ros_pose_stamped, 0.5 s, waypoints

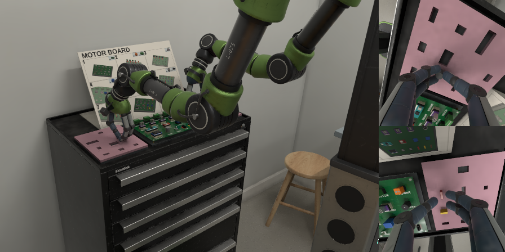R 614 -190 58, -1 -3 -100, -16 -99 4, 14, tips 0 -16 145, 12 15 147, -12 15 147. L 620 192 35, -4 -1 -100, 98 22 -4, 4, tips 0 9 144, 12 -10 146, -12 -13 146. Base. Camera -286 844 593, 61 -67 -43, -73 -68 3
right_pose: {position: {x: 0.6144, y: -0.1899, z: 0.0584}, orientation: {x: 0.996, y: -0.082, z: -0.003, w: 0.017}}
right_gripper: {position: 0.0141}
right_thumb: {thumb_x: 0.0000, thumb_y: -0.0161, thumb_z: 0.1454}
right_index: {index_x: 0.0115, index_y: 0.0155, index_z: 0.1468}
right_middle: {middle_x: -0.0115, middle_y: 0.0147, middle_z: 0.1466}
left_pose: {position: {x: 0.6197, y: 0.1916, z: 0.0352}, orientation: {x: -0.625, y: -0.781, z: 0.014, w: 0.013}}
left_gripper: {position: 0.0038}
left_thumb: {thumb_x: 0.0000, thumb_y: 0.0095, thumb_z: 0.1438}
left_index: {index_x: 0.0115, index_y: -0.0102, index_z: 0.1457}
left_middle: {middle_x: -0.0115, middle_y: -0.0126, middle_z: 0.1461}
base: {forward: 0.0000, left: 0.0000, turn_left: 0.000}

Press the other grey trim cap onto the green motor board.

right_pose: {position: {x: 0.6143, y: -0.1899, z: 0.0584}, orientation: {x: 0.996, y: -0.082, z: -0.003, w: 0.017}}
right_gripper: {position: 0.0143}
right_thumb: {thumb_x: 0.0000, thumb_y: -0.0164, thumb_z: 0.1455}
right_index: {index_x: 0.0115, index_y: 0.0154, index_z: 0.1468}
right_middle: {middle_x: -0.0115, middle_y: 0.0149, middle_z: 0.1470}
left_pose: {position: {x: 0.5986, y: 0.1357, z: 0.0793}, orientation: {x: -0.625, y: -0.780, z: 0.014, w: 0.014}}
left_gripper: {position: 0.0000}
left_thumb: {thumb_x: 0.0000, thumb_y: -0.0007, thumb_z: 0.1390}
left_index: {index_x: 0.0115, index_y: -0.0010, index_z: 0.1416}
left_middle: {middle_x: -0.0115, middle_y: -0.0015, middle_z: 0.1420}
base: {forward: 0.0002, left: 0.0000, turn_left: 0.000}
